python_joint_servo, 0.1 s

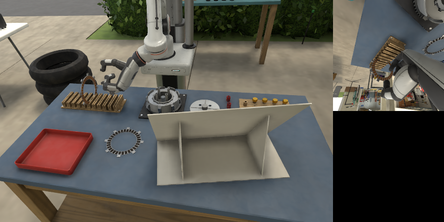R joints -12 15 120 -89 75 -45, 532 -166 150, 1 -100 1, 38 0 -92, 22, tips 24 36 154, 24 97 157, 8 62 106, -14 57 94, -30 56 85. Torso joints 475. Base. Camera 1304 316 636, -75 -19 -64, -19 98 -7
arm.servo_j([-0.204, 0.261, 2.097, -1.553, 1.314, -0.789])
arm.gripper.move(0.022)
arm.move_thumb(0.024, 0.036, 0.154)
arm.move_index(0.024, 0.097, 0.157)
arm.move_middle(0.008, 0.062, 0.106)
arm.move_ring(-0.014, 0.057, 0.094)
arm.move_little(-0.030, 0.056, 0.085)
torso.move(0.475)
base.move(0.000, 0.000, 0.000)

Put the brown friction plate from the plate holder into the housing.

arm.servo_j([-0.178, 0.266, 2.104, -1.560, 1.285, -0.776])
arm.move_index(0.024, 0.098, 0.157)
arm.move_middle(0.009, 0.062, 0.106)
